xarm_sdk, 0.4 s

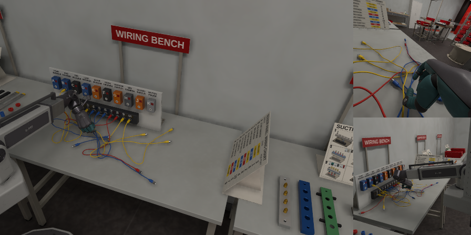R 602 49 64, 38 -22 -90, -52 -85 -1, 10, tips 17 28 104, 18 68 105, 6 36 87, -9 31 79, -18 32 70. Base. Camera -146 -984 1047, 68 44 -58, 58 -81 6
arm.set_servo_cartesian([601.8, 49.4, 63.5, -179.7, -26.1, -31.5])
arm.set_gripper_position(87)
arm.move_thumb(17.5, 27.6, 104.3)
arm.move_index(17.6, 68.2, 105.5)
arm.move_middle(6.2, 36.2, 86.8)
arm.move_ring(-8.5, 31.2, 78.5)
arm.move_little(-18.3, 31.9, 70.4)
base.move(0.0, 0.0, 0.0)

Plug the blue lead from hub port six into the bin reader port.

arm.set_servo_cartesian([601.5, 35.0, 56.4, -180.0, -26.0, -33.2])
arm.move_index(17.5, 68.0, 105.4)
arm.move_middle(6.2, 36.0, 86.6)
arm.move_ring(-8.6, 30.8, 77.6)
arm.move_little(-17.9, 31.8, 70.5)
base.move(0.1, -0.1, 0.0)
